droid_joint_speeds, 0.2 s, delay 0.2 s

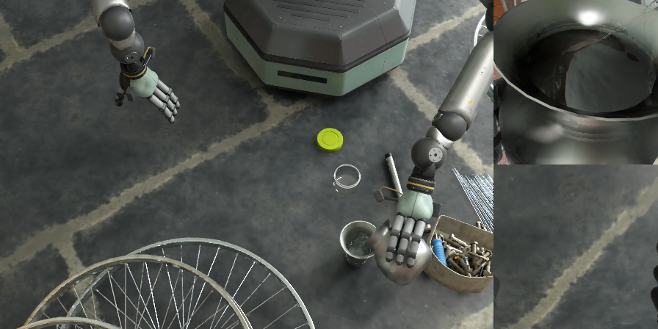R joints 86 55 -102 94 -75 -3 38, 520 -354 226, 0 0 -100, 0 100 0, 126, tips 0 -75 145, 23 74 147, 0 74 147, -23 74 147. L joints 39 45 -61 74 -2 -23 62, 765 334 192, 86 -5 -50, -49 16 -86, 111, tips 0 68 144, 23 -54 147, 0 -61 147, -23 -57 147. Torso joints 120. Camera 1377 206 1587, -47 -17 -86, -25 97 -6

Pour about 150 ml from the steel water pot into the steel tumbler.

[0.00, 0.00, 0.00, 0.00, 0.00, 0.00, 0.00, 0.00, 0.000, 0.000, 0.000, 0.000, 0.000, 0.000, 0.000, 0.000, 0.000, 0.000, 0.000, 0.000, 0.01, -0.02, 0.07, -0.09, -0.18, 0.11, 0.15, 0.23, 0.000, 0.000, 0.000, 0.000, 0.000, 0.000, 0.000, 0.000, 0.000, 0.000, 0.000, 0.000, 0.000]
